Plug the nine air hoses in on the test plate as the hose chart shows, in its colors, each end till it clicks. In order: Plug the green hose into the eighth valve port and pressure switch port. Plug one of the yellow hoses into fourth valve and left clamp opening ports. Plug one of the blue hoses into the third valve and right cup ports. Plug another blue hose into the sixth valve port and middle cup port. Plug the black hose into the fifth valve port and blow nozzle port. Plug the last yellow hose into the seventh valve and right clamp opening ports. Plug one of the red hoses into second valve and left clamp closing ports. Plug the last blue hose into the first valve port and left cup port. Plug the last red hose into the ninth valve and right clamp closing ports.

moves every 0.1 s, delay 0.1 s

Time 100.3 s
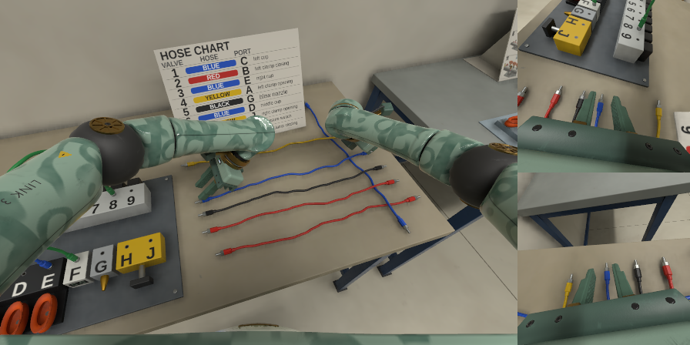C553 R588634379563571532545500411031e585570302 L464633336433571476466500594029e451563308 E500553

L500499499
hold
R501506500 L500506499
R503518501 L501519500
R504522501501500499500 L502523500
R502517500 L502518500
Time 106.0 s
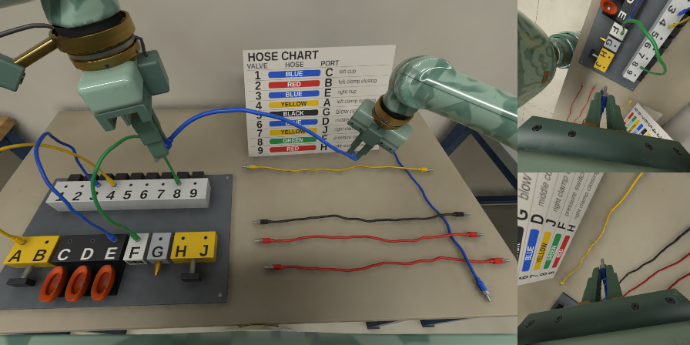C553 R561612349485598513577520439011e620557283 L468564310509600495473507596011e398525297 E500553

B520523575
B519523573
B518522569
R500499498 B516519563
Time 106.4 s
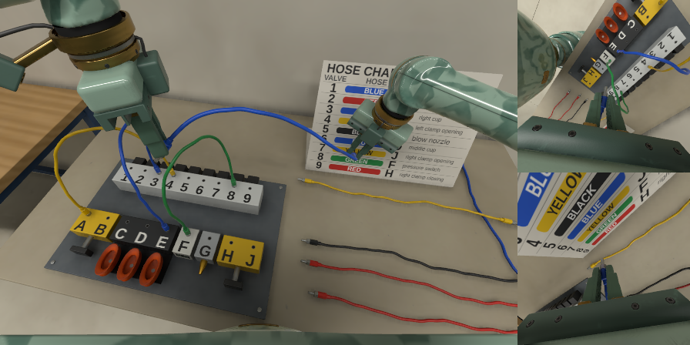C553 R561612349485598513577520439011e617557288 L468564310509599495473507596011e395525295 E500553

B514516554
B512513544
B509510532
B506507521
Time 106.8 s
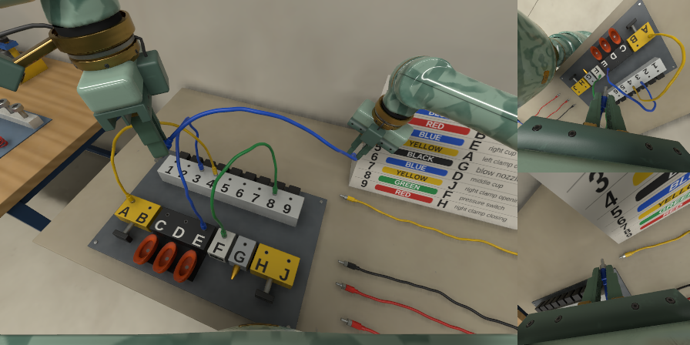C553 R561612349485598513577520439011e617557288 L468564310509599495473507596011e395525295 E500553

hold
hold
hold
hold
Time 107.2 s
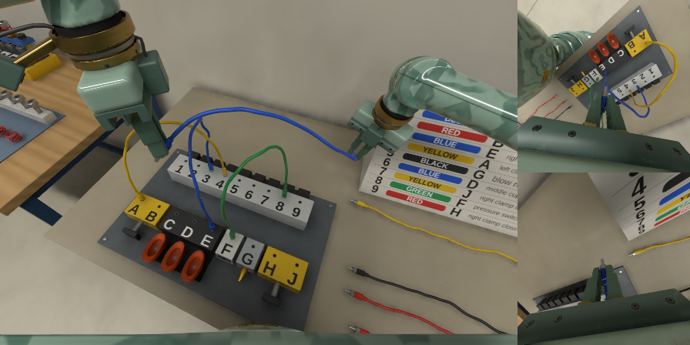C553 R561612349484598513577520439011e617557288 L468564310509600495473507596011e395525296 E500553

hold
R484497504494499503500 L497515494500502494500
R468495507488499506500 L497530487500503488500
R459493508486499507500 L494539486501504484500
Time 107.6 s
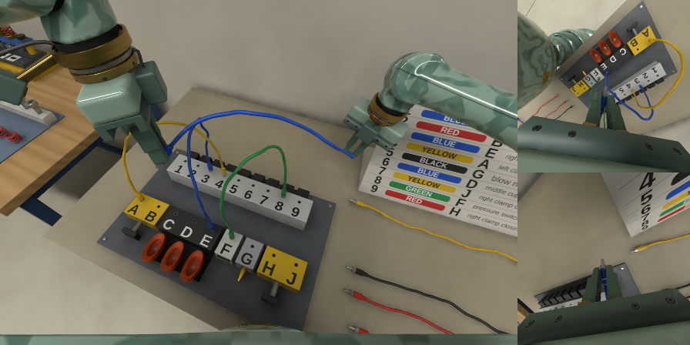C553 R554611351480598504577518438011e611557293 L467571308517598495476509597011e390533292 E500553

R457490507485499508500 L493544486501504483500
R457488503484500508500 L495547487502504484500
R458487500484501507500 L496547490503504485500
R457489495484502507500 L497546497504503485500
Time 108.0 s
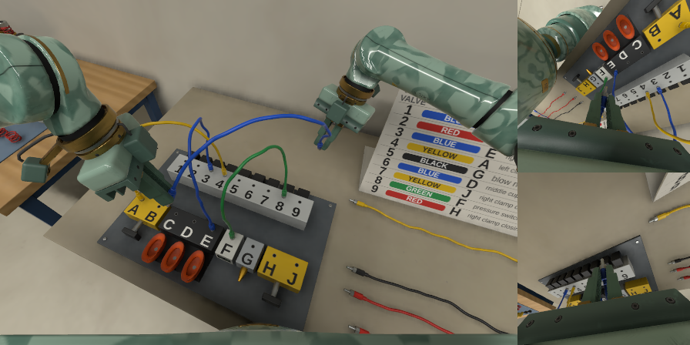C553 R536606352469593481575512435011e595556304 L465591303540592496484511598011e378552277 E500553

R454492490484503507500 L497544504505502484500
R452499485484504508500 L497537512506501484500
R452505482485504509500 L496531518507500485500
R455514481487504509500 L497528521507499487500
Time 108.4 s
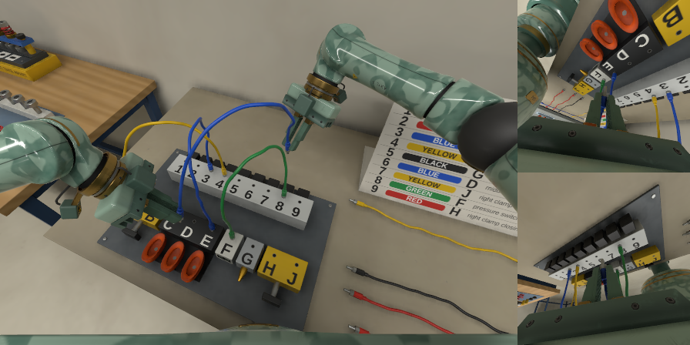C553 R515605347457582461571504429011e580558309 L464608307560580501489507599011e374561263 E500553

R460521481489504508500 L497528522507499488500
R469526485492503506500 L498529518506499491500
R479528490495502505500 L498529513504499494500
R489527495497502503500 L499527508502499497500
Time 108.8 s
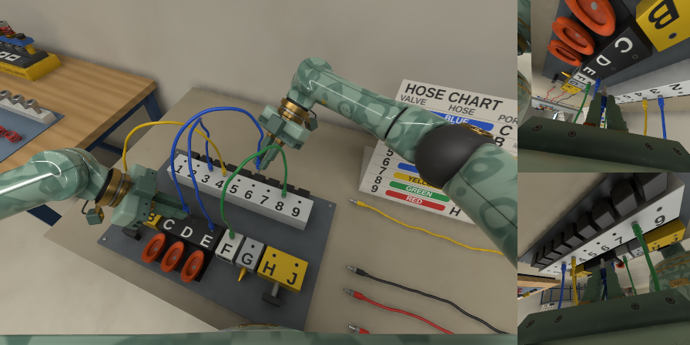C553 R501616340448571453567501426011e570567307 L463621315570571508489500599011e375568260 E500553

R496523498 L500522504
R499513499 L500513501
L501504499500500500500
hold
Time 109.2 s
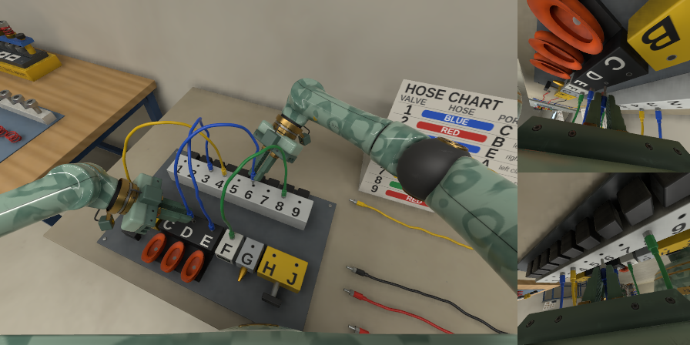C553 R499622340447570453566500425011e567570306 L463627316571570509488500599011e376571259 E500553

L500499500
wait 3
R500499500 L500499500
hold
L500500500
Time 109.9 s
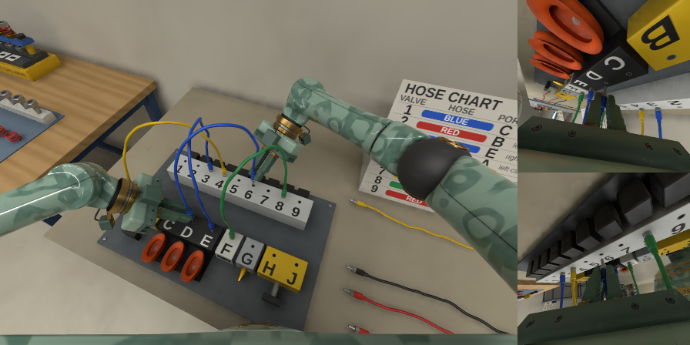C553 R500622340447570453566500425011e567570306 L463627316571570508488500599011e376571260 E500553

L500500500
hold
R500501500 L500501499
R500504500 L501504499
R501506499 L501506499
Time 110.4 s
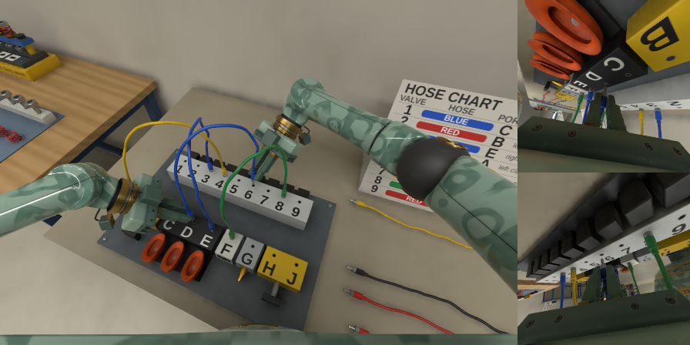C553 R500623340447570453566500425011e566570306 L463628316571570508488500599011e377571260 E500553

R501507499 L501506499
R500507499 L500506500
R500506499 L500506500
R500507500 L500507500
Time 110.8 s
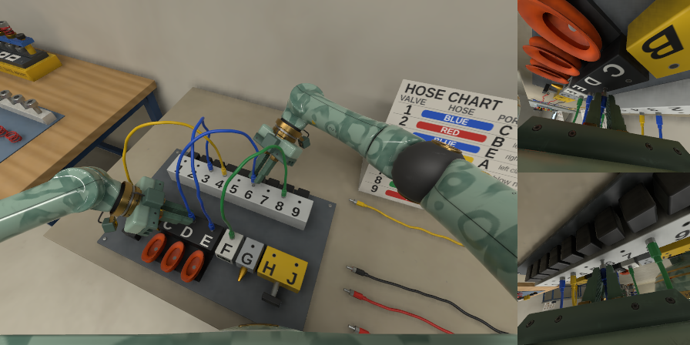C553 R500626340446570453567501425011e565571305 L463631316571570508488500599011e377573260 E500553

R500507500 L500506500
R500505500 L500505500
R500506500 L500506500
R500507500 L500506500
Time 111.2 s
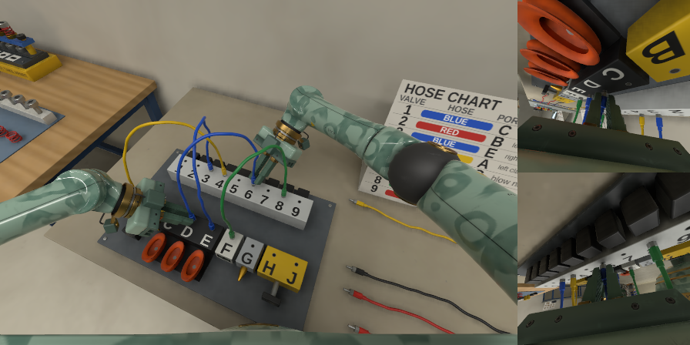C553 R500627340446570453566501425011e563572306 L463631316572569509488500599011e377573260 E500553

L500507500
R500506500500500499500
R500506500 L500506500
R500506500 L500506500
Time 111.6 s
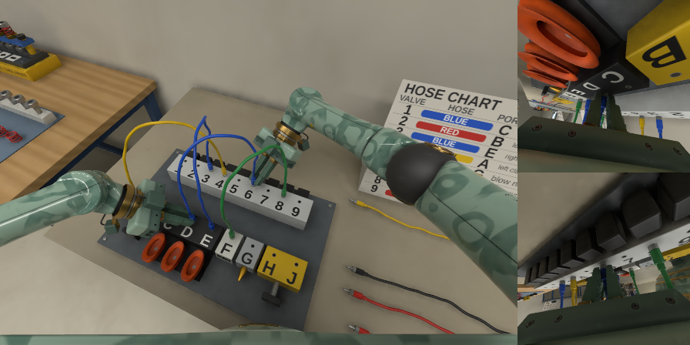C553 R500628340446570452567501425011e562572305 L463632316572569509488500599011e378574260 E500553

R500506500 L500506500
R500507500 L500507500
R500508500 L500508500
hold
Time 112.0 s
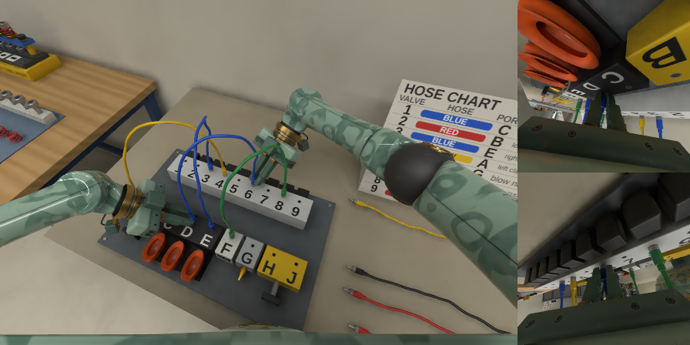C553 R499628341446569452567501425011e562572306 L463632317572569509488499599011e378574260 E500553

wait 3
R500505500 L500505500
R500502500 L500502500
R501500500 L500500500
R501499500 L500498499
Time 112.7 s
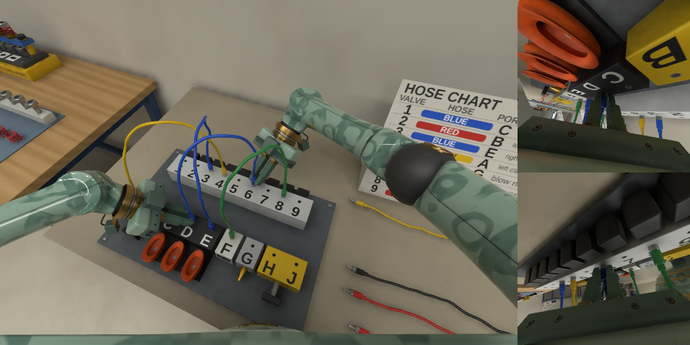C553 R500628340447570452567500425011e563572305 L463632316571570508488500599011e378573259 E500553

hold
hold
L500499499
hold
hold
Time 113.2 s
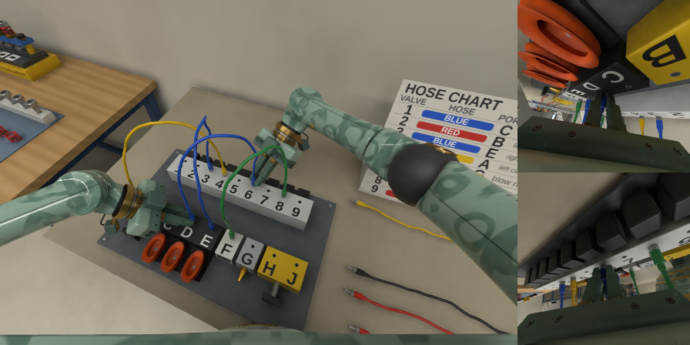C553 R500628340447570453567500425011e564572305 L463632316571570509488500599011e378573259 E500553

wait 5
R501498500500500500514 L500499499500500500515
L500499499500500500514
hold
R500500499 L500500500
hold
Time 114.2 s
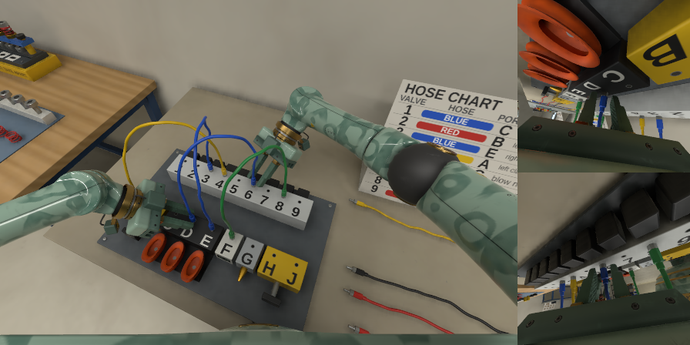C553 R500628340447570453567500425025e564572305 L463632316571570509488500599025e378573259 E500553

R504494503 L495493498
R511483508501499499500 L487483496500500501500
R519472510502499498500 L484473493499500503500
R525465511502499496500 L484466490498500504500
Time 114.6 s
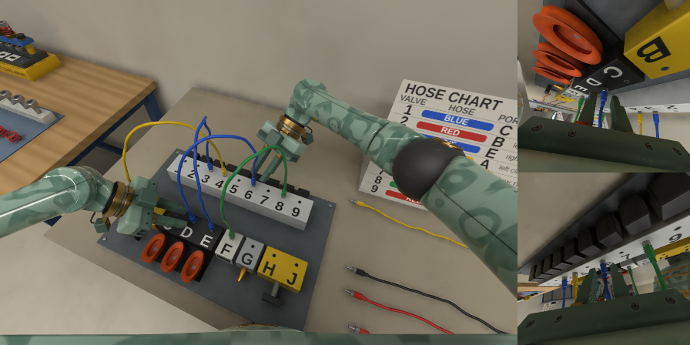C553 R504621343448572453567500426025e568568306 L458625314569572509488500599025e374567257 E500553

R528460510503499495500 L486462487497500506500
R529457508504499494505 L488460486496500508504
R532457506505498492500 L491459485496500510500
R534460505506498491500 L493459484496501511500
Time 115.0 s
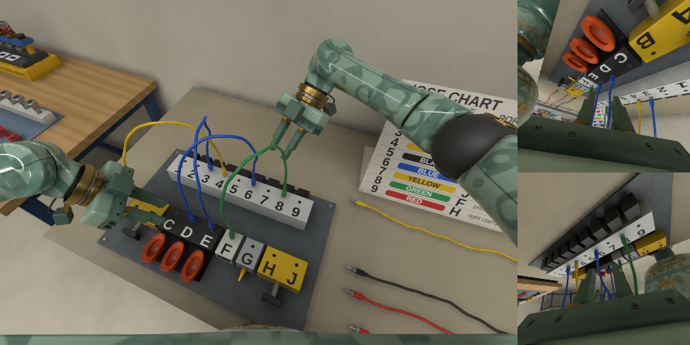C553 R519601347458581458568498427030e579558309 L452606308559581505487503599029e369555255 E500553

R536462505507498490500 L495458485495501512500
R538463504507498489500e525468498 L496458486494500513500
R542467504508498488500e525468496 L498459487494500515500
R546473505510497487504 L500460489494500516500
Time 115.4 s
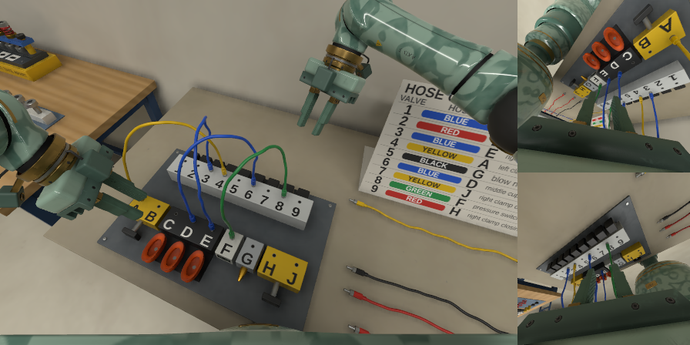C553 R537586349473591469570496428030e591545308 L450588302541591498485508599029e370549260 E500553

R549481506511497487500 L501463492494500517500
R549492506512498487500 L501469496494501518500
R546502505511499487497 L501477501495501517500
R540509504510499489500 L502484505496500515500
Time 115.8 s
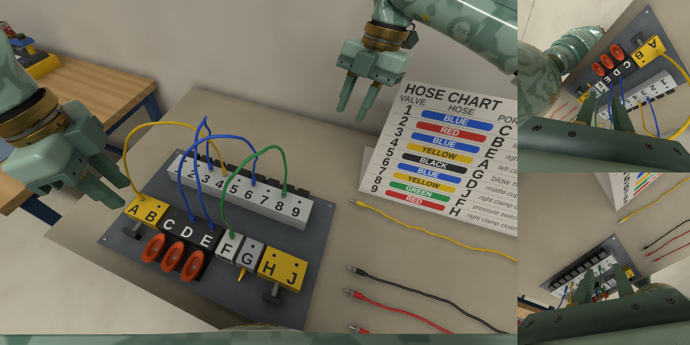C553 R555583351490598483571495429033e602540303 L450577301520598492484511598029e376542276 E500553

R527509503507499493500 L501491504497500510500
R511504501
R501500500
R499499499500500499500
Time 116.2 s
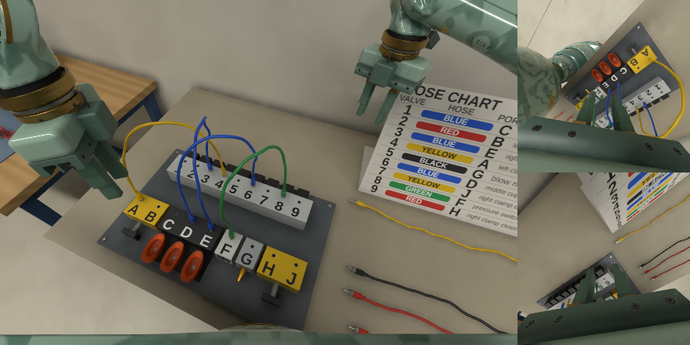C553 R562586352496599489571495430031e606541300 L451574302511599489482512598029e380539282 E500553

hold
L501499500500500501500
R500500500
hold
